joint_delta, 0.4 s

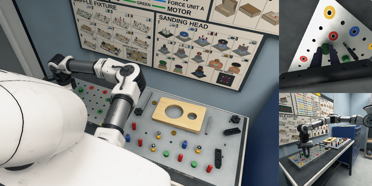R joints -1 99 -103 91 -81 77 -45, 632 391 48, 0 0 -100, 70 71 0, 21. Torso joints 555. Base. Camera 97 -208 887, 62 27 -74, 39 -92 0

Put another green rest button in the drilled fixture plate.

R500493493499493493500488
